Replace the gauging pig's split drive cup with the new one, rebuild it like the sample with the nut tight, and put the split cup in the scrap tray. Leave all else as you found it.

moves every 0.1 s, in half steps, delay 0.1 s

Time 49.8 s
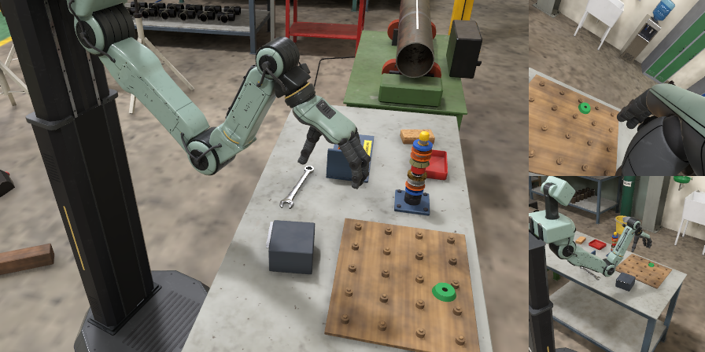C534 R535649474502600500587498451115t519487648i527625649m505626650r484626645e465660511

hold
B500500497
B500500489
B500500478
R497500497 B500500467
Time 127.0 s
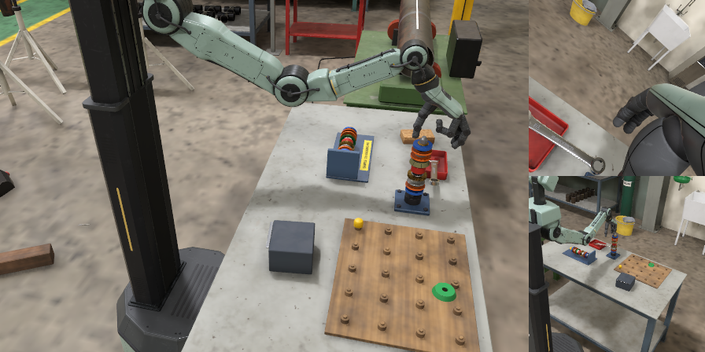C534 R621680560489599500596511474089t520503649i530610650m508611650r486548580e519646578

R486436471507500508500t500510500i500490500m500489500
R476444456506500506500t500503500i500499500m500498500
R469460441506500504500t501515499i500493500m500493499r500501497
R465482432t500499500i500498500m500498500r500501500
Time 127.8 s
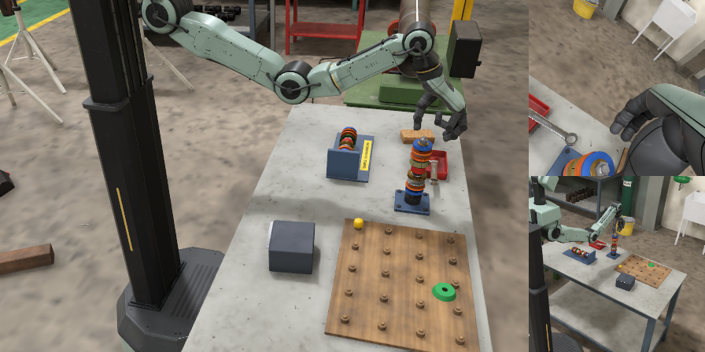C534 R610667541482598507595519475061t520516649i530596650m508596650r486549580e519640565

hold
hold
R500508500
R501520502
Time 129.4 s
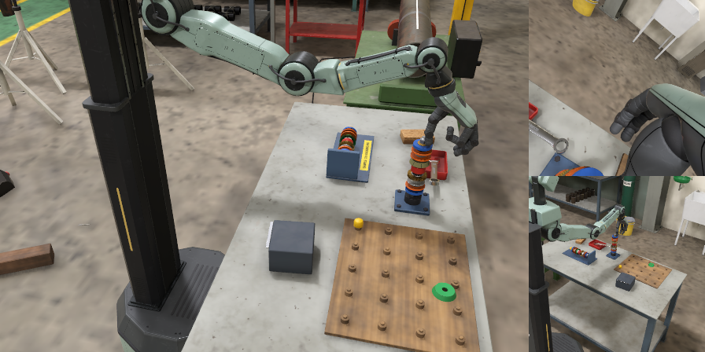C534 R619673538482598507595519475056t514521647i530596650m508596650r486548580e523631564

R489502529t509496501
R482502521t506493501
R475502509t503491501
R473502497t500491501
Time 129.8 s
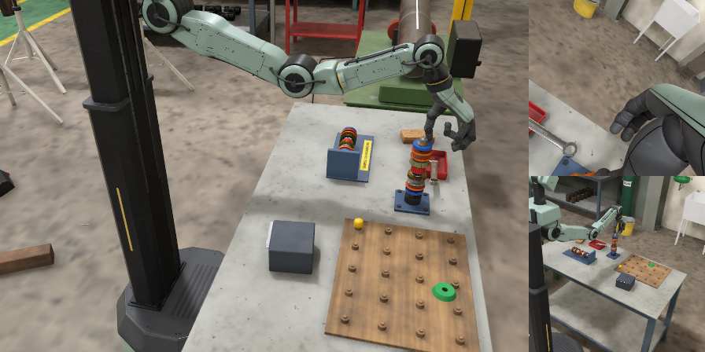C534 R618673543482598506595519475054t524523648i530596650m508596650r486548580e522635566

R477502489t497497500
R484502484t494498500
R493500479t493501500
R503498478t494502500
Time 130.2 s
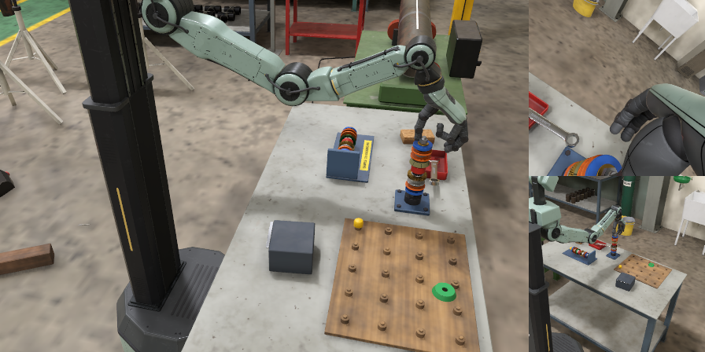C534 R613674541482598506595519475064t523513649i530596650m508596650r486548580e519640565

R511498477t494504500
R514500480t496506500
R510500481t499508500
R502498482t501507500
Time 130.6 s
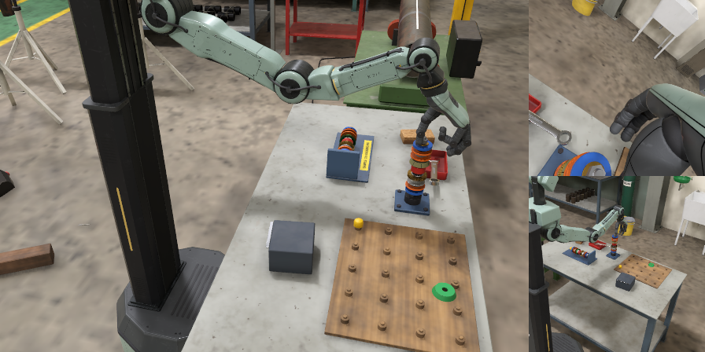C534 R614673537482598507595519475065t516512649i530596650m508596650r486548580e520637563

R496500489t502503500
Rt503499500
hold
hold
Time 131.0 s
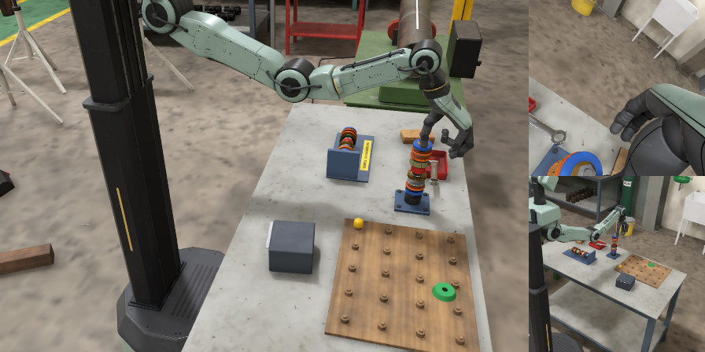C534 R614673534482598507595519475059t519518649i530596650m508596650r486548580e520636561

hold
hold
R515500507
R529500517
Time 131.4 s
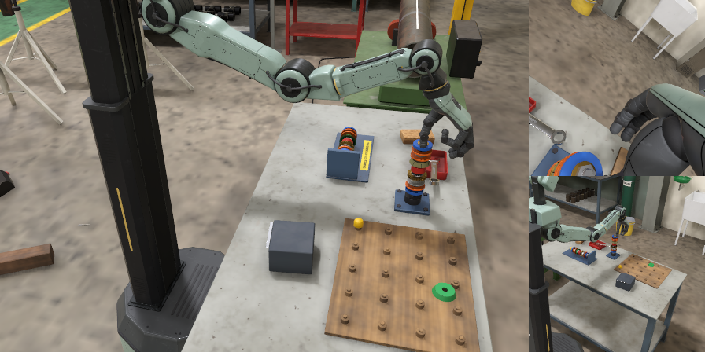C534 R614673534482598507595519475060t519517649i530596650m508596650r486548580e520636561

R526498525
R514500529
R505500532t506499500
R496500531t508495501
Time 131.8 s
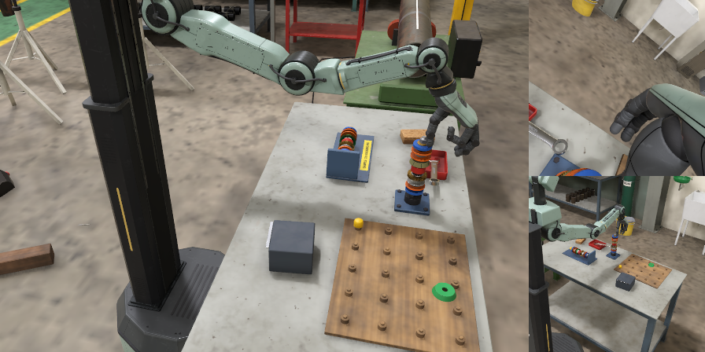C534 R619673538482598506595519475056t514521648i530596650m508596650r486548580e522631563

R488502526t507492501
R481502517t505490501
R475504507t502488501
R473502497t499491500
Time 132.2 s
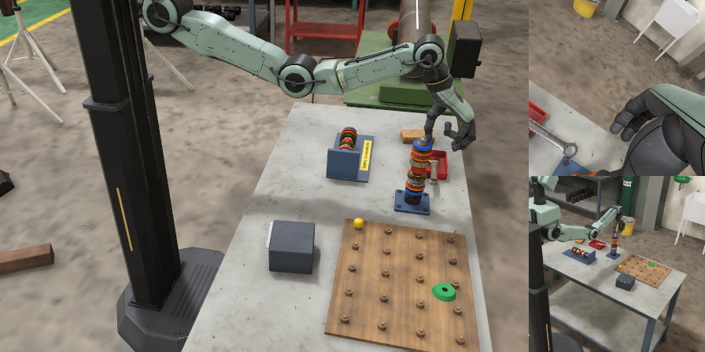C534 R618673543482598506595519475057t524520649i530596650m508596650r486548580e522635566

R479500488t497498500
R486500484t496501500
R493500479t496503500
R500500477t497505499
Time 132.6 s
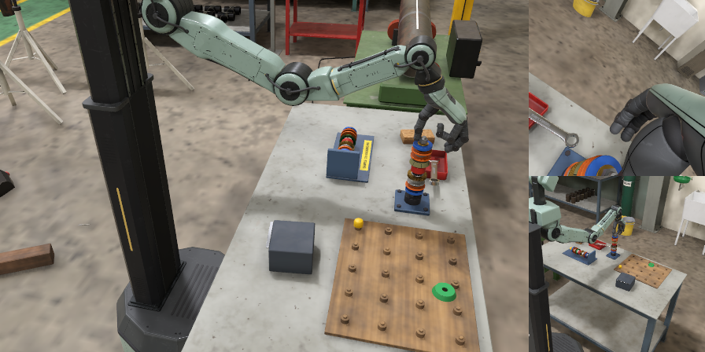C534 R613673541482598506595519475065t522512649i530596650m508596650r486548580e519640565

R511498477t497506499
R517498483t497508499
R523500494t499509500
R527500503t501509500
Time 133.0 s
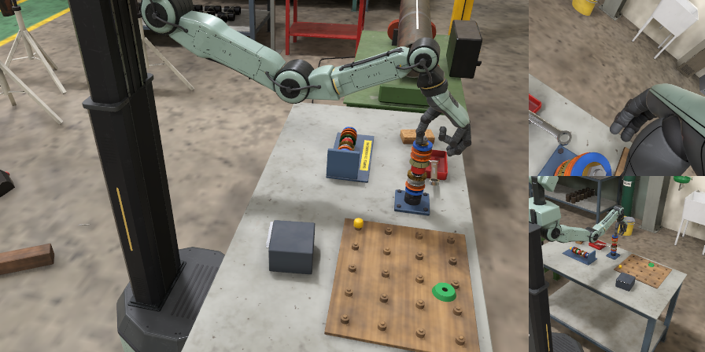C534 R614673537482598507595519475066t517511648i530596650m508596650r486548580e520637563

R524500515t503508500
R518500521t505506500
R509502526t507504501
R501502527t509501501
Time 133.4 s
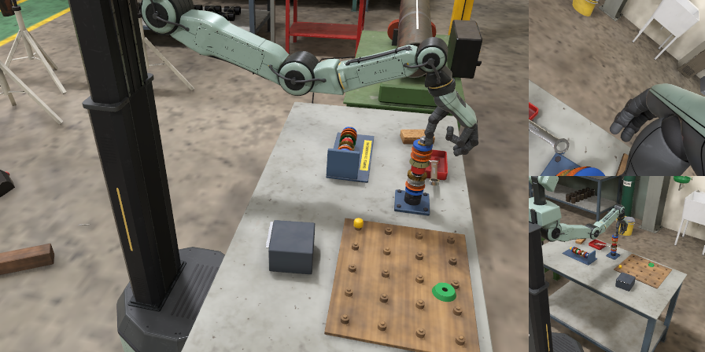C534 R619673538482598507595519475057t513520648i530596650m508596650r486548580e522631563

R493504528t510497501
R483506523t509493501
R476504511t505491501
R474500499t501489501
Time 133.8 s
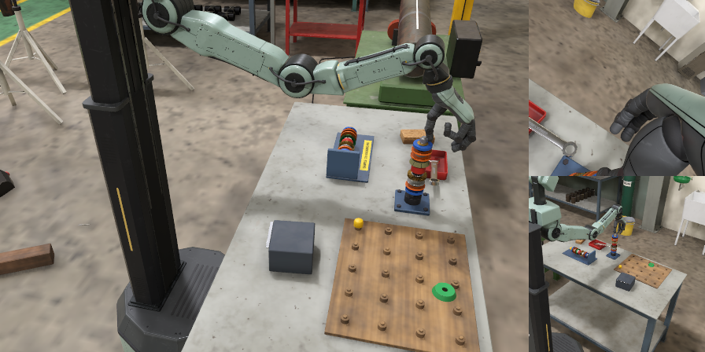C534 R618673543482598506595519475052t524525648i530596650m508596650r486548580e521636566

R479498488t497495500
R485500482t495497500
R495502479t494499500
R503500478t494501500
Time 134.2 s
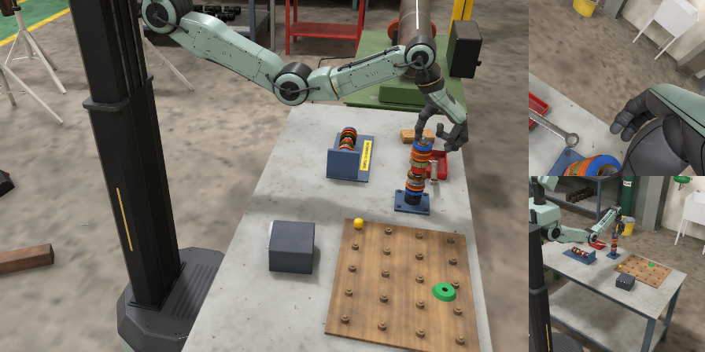C534 R613673541482598506595519475063t525514649i530596650m508596650r486548580e519641565

R509498478t493504499
R517498481t494507499
R525498491t497508499
R527498503t500508500
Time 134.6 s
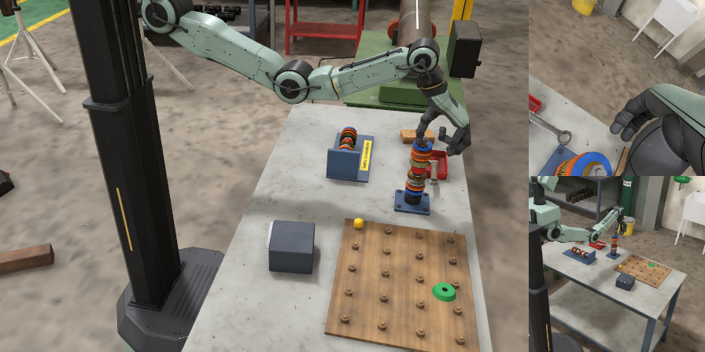C534 R614673537482598507595519474065t517512648i530596650m508596650r486548580e520637563

R522500515t503506500
R516500520t504503501
R507500525t506501501
R499500528t508499501
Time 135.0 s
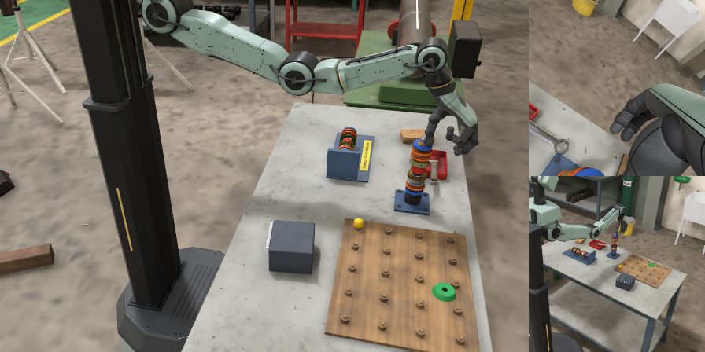C534 R619673538482598507595519475055t513522648i530596650m508596650r486548580e523631564

R490502527t509495501
R482504521t507492501
R476504511t504490501
R472502499t501488501
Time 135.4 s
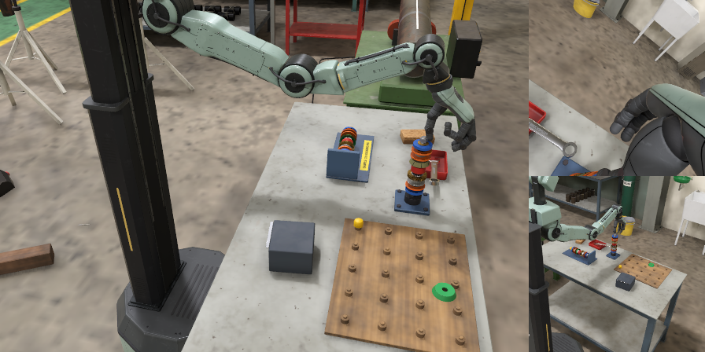C534 R618673543482598506595519475052t522525648i530596650m508596650r486548580e522635566

R476502487t498491500
R485500482t498495500
R493502479t496498499
R501500478t496502500
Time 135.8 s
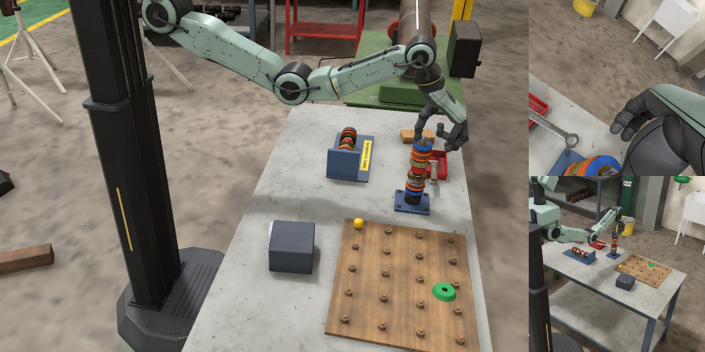C534 R613673541482598506595519474066t524511649i530596650m508596650r486548580e519640565

R510500481t496503500
R516498486t496506500
R523498492t497509500
R525498500t500510500
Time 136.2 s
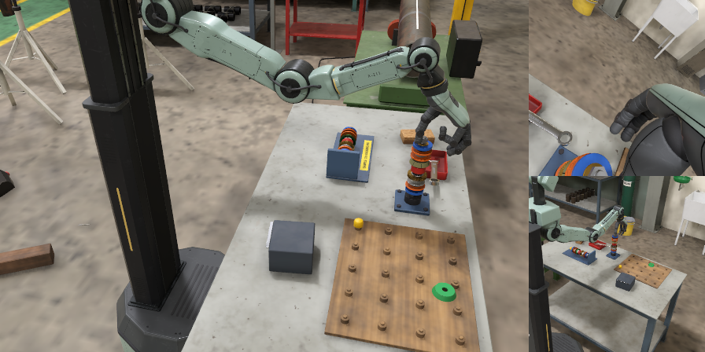C534 R614673537482598507595519475069t518508649i530596650m508596650r486548580e520637563

R524500513t503511500
R518500521t505509500
R509500526t507506500
R500500530t508501500
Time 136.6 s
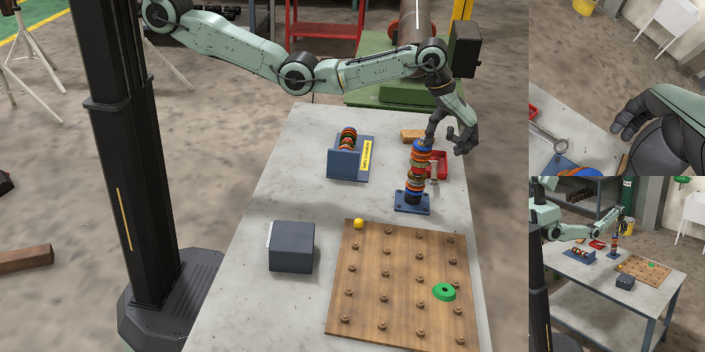C534 R619673538482598507595519475055t514522648i530596650m508596650r486548580e523631564

R488500527t508496500
R481500519t505493501
R477502508t502491501
R476502498t498491501
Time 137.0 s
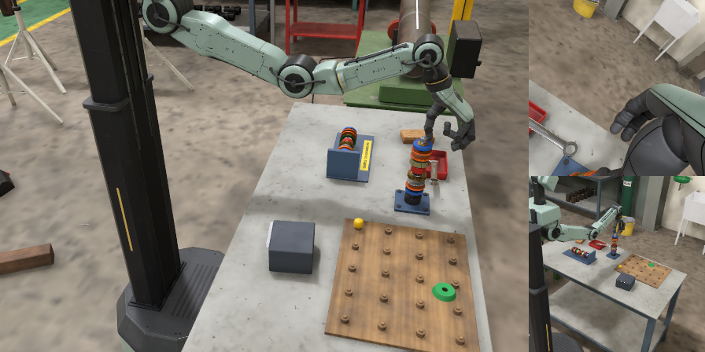C534 R618673543482598506595519475053t524524648i530596650m508596650r486548580e521636566

R479500488t498494500
R485500482t496496500
R494500477t495499500
R501500478t495501500
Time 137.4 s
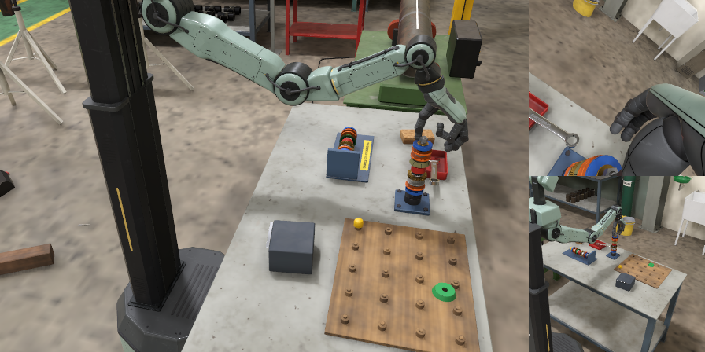C534 R613673541482598506595519474064t523513649i530596650m508596650r486548580e519640565

R510498480t495504500
R517498483t495506499
R523498492t497508499
R526498501t500508500
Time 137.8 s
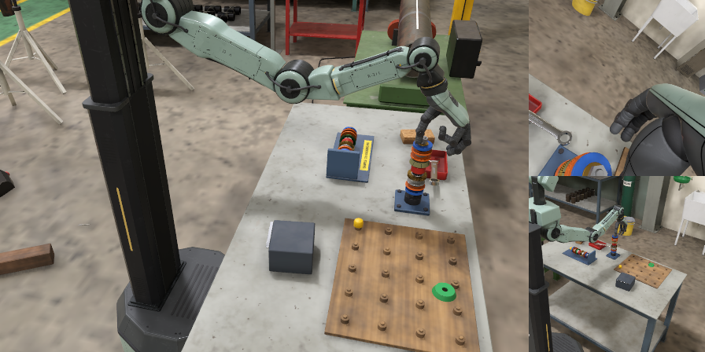C534 R615673537482598507595519475066t516511648i530596650m508596650r486548580e521635563

R524500513t503507500
R518498521t505506500
R509498526t507504500
R500500530t508500501
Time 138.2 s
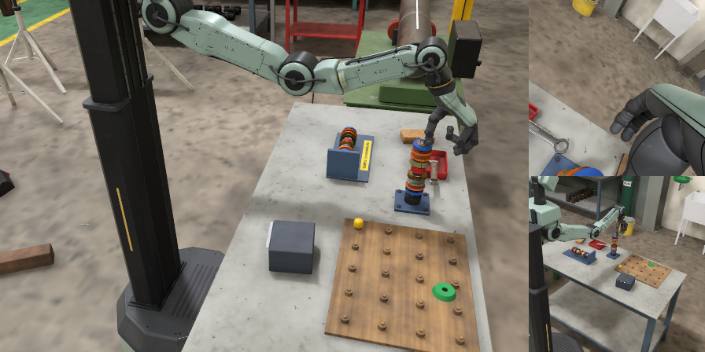C534 R619673538482598507595519475057t513520648i530596650m508596650r486548580e522631563

R490500527t509495501
R482500521t506492502
R475502509t503490501
R474502499t500490501
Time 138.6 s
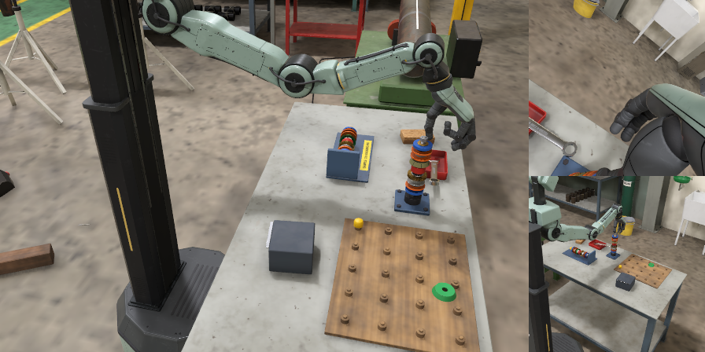C534 R618672543482598506595519475053t523524648i530596650m508596650r486548580e522635566

R479500488t498494500
R486500484t497496500
R493500479t496499500
R501500478t496501500
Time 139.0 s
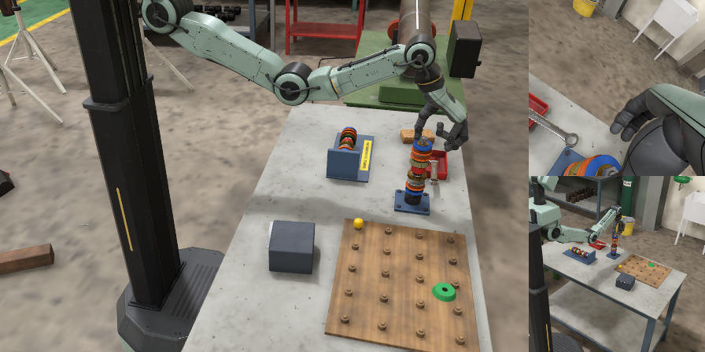C534 R613673541482598506595519474064t523513649i530596650m508596650r486548580e519640565

R512498481t496503500
R517498483t496505499
R514500491t499507499
Rt501507500
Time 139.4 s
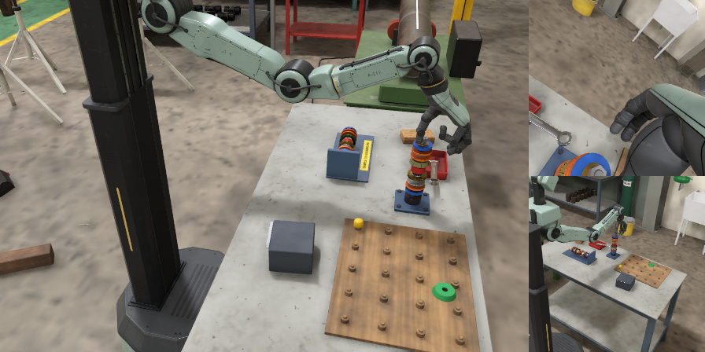C534 R614672537482598507595519475066t517511649i530596650m508596650r486548580e520636563

Rt502508500
Rt503507500
Rt504506500
Rt505505500
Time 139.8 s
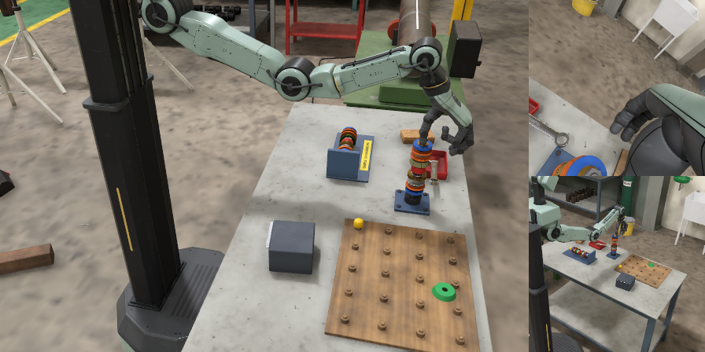C534 R615672536482598507595519475062t516516648i530596650m508596650r486548580e520636563

hold
R508500506t506504500
R517500507
R521500512
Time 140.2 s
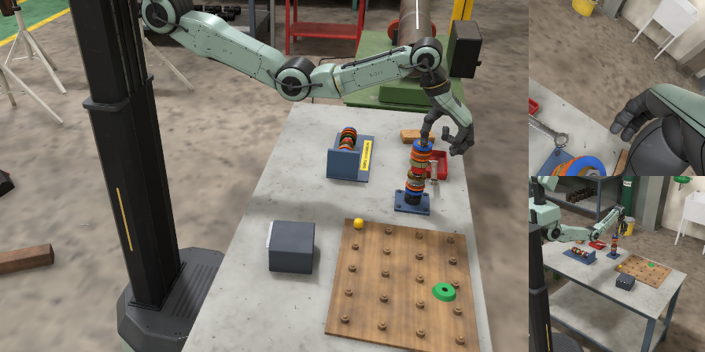C534 R615673536482598506595519475060t517517648i530596650m508596650r486548580e521635563

R520500521t507502501
R511500526t507499501
R502500529t507496501
R490502527t504493501
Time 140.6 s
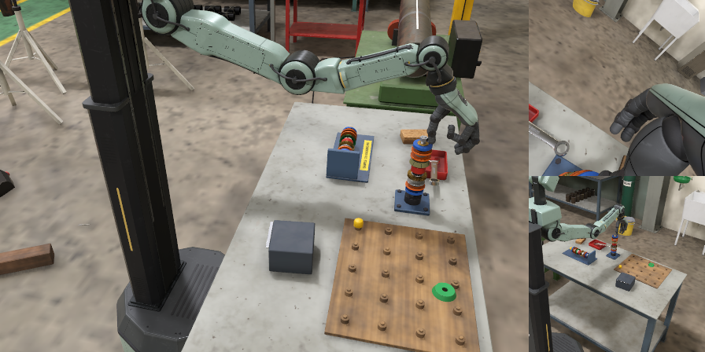C534 R619672540482598507595519475053t522524649i530596650m508596650r486548580e523632565

R484502521t501492500
R478502510t499492500
R477498502t496497500
R478500493t495499500
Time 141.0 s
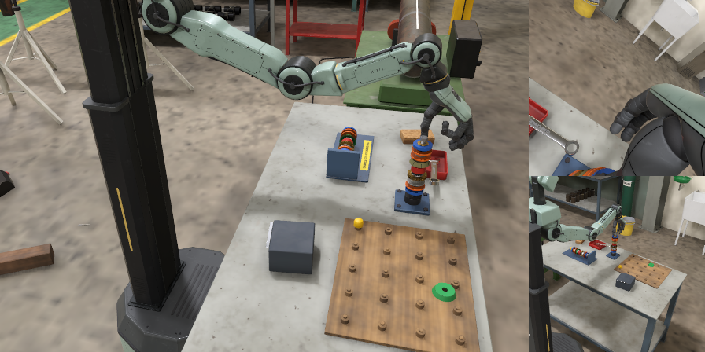C534 R616673544482598506595519475061t525516649i530596650m508596650r486548580e520639567

R484500484t494500500
R491500480
R498498475t495502499
R508498474t495504499
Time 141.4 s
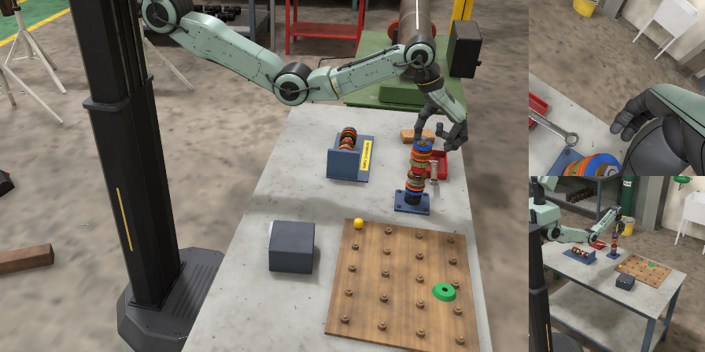C534 R613673541482598506595519474064t522513649i530596650m508596650r486548580e519640565

R516498479t496506499
R521498488t498507500
R525498500t501507500
R522498509t503506500
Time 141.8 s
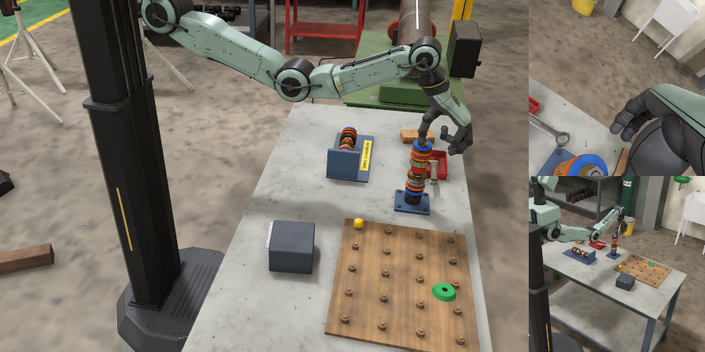C534 R615672536482598507595519475063t515514648i530596650m508596650r486548580e520635563

R519498517t504503500
R510500522t505501500
R503500527t507498501
R493502528t508495501
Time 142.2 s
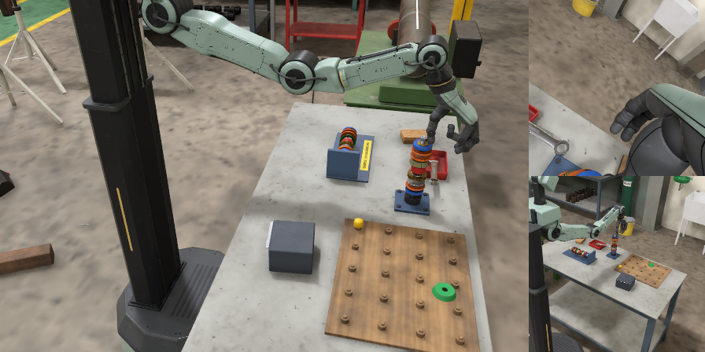C534 R619672539482598507595519475053t515524647i530596650m508596650r486548580e523631564

R485502524t507492501
R477502514t504490501
R473502503t500489501
R475500502t498493500
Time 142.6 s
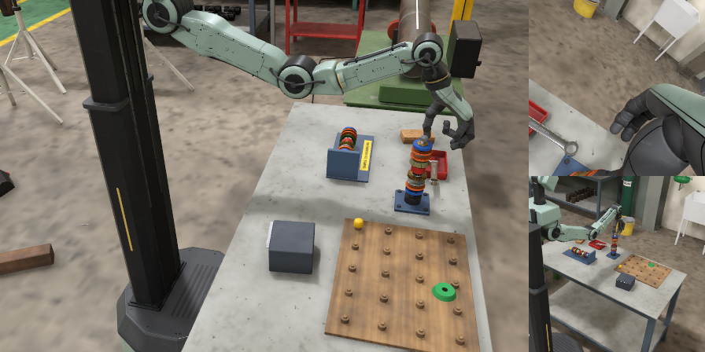C534 R617672544482598506595519475058t524519649i530596650m508596650r486548580e521636566

R482500510t497497500
R485500505t497500500
R480500486t497503500
R482500479
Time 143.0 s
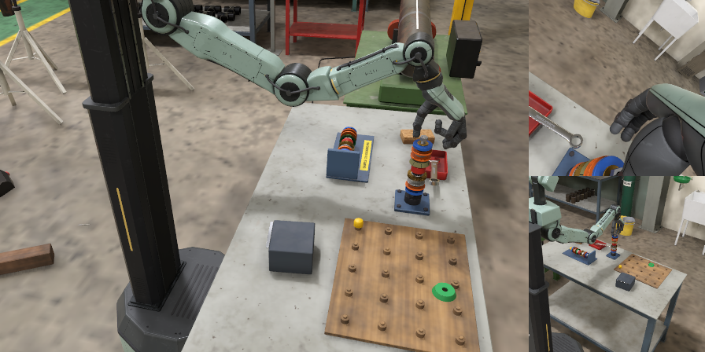C534 R612672544483598506595519475064t521513649i530596650m508596650r486548580e519642567

R490500489
hold
hold
hold
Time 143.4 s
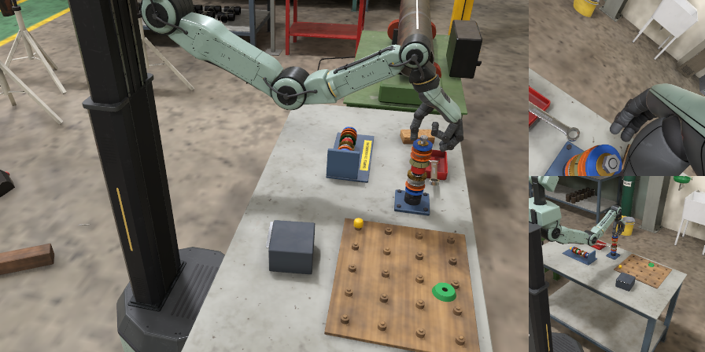C534 R610672541482598507595519475061t519516649i530596650m508596650r486548580e517643565

hold
R507500483
R517500471
R523500475
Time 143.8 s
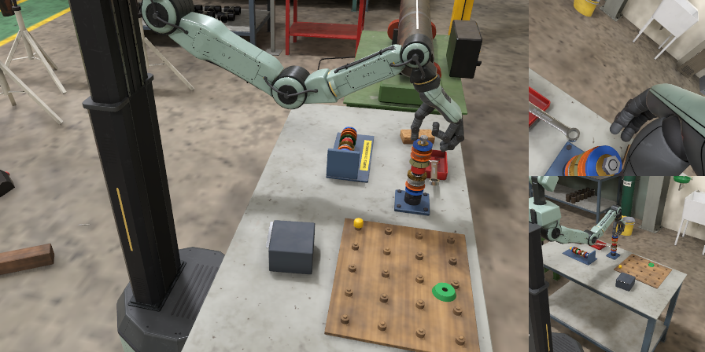C534 R611672540482598506595519475061t519516649i530596650m508596650r486548580e518642565

R525500487
R527500497
R527500505t502505500
R524500513t504506500
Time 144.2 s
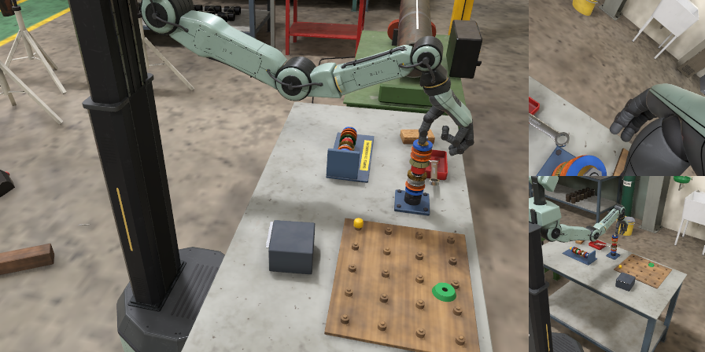C534 R615672536481598507595520475064t516513649i530596650m508596650r486548580e521634562

R518500521t506506500
R507500527t508504500
R498500530t509500500
R488500527t509495501
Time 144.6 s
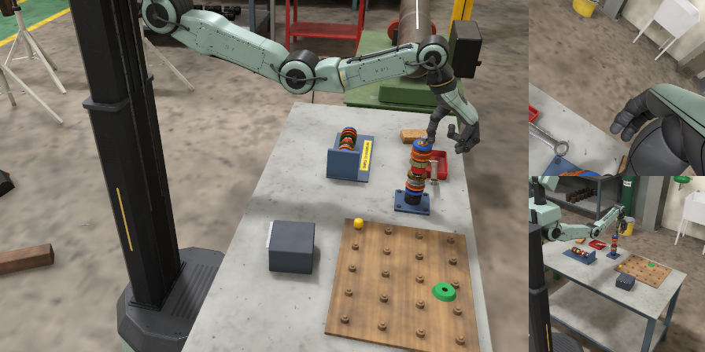C534 R619672539482598507595519475054t516523648i530596650m508596650r486548580e523631564

R481502519t505492501
R475502509t501491501
R476500498t497495500
R481500490t496499500
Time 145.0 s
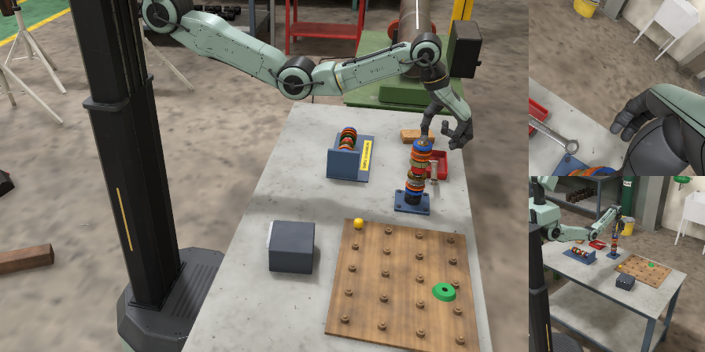C534 R616672543482598506595519475059t524518649i530596650m508596650r486548580e521637566

R486500484t495500500
R495500479t495502500
R502500476t495503500
R511500477t496505500
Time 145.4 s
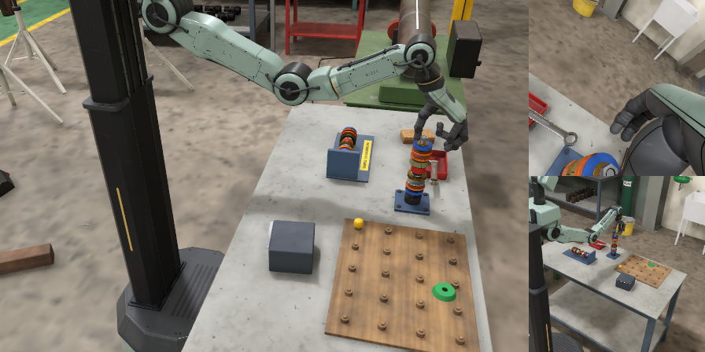C534 R613672540482598506595519475064t521513649i530596650m508596650r486548580e519640565

R517500483t498506500
R521500495t501505500
R525500504t502504499
R520498514t503502499
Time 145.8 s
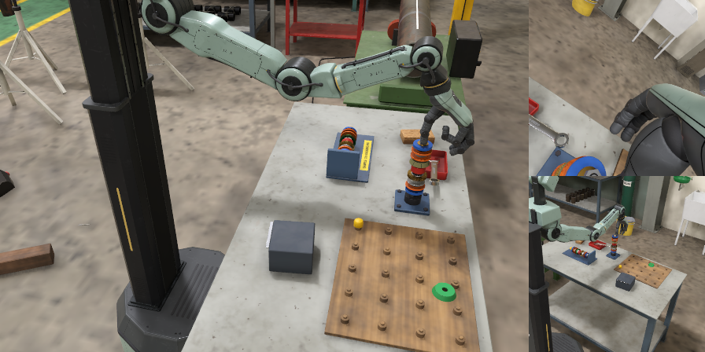C534 R616672536482598507595519475060t516517649i530596650m508596650r486548580e521634563

R514498521t504501500
R506500523t506497501
R499500526t506494501
R489502523t505492501
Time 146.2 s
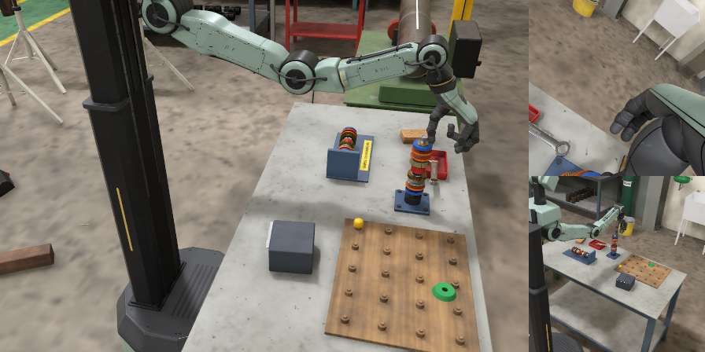C534 R619672539482598507595519475053t517524648i530596650m508596650r486548580e523631564

R481502517t502491501
R475502507t499491501
R476500498
R481500488t498497500
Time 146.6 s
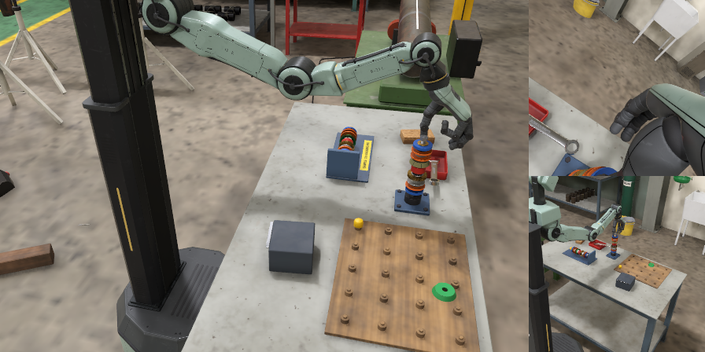C534 R615672543482598506595519475063t523514649i530596650m508596650r486548580e520639566

R485500482t497499500
R493500479t497501499
R499500479t497503499
R494500483
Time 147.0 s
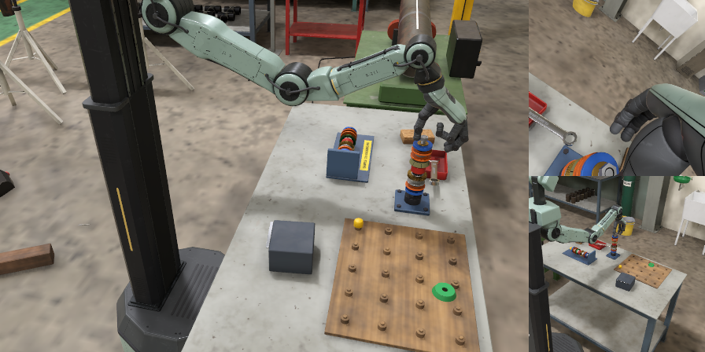C534 R613672540482598506595519475065t520512649i530596650m508596650r486548580e519640565

R485500488t499504500
Rt500503500
R496500499
Rt501501500
